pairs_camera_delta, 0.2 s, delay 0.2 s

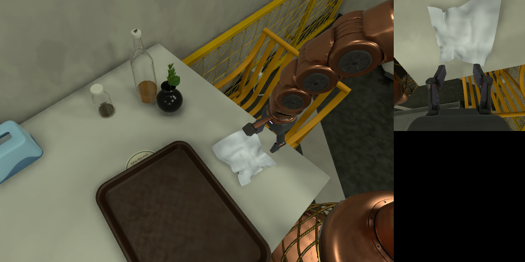R 201 22 736, -3 52 86, -52 -74 43, 60. Camera 718, 4 -51 -86

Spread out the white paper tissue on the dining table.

position x=+0 y=+21 z=+28 rotation rx=+0.2 ry=+0.8 rz=+1.7
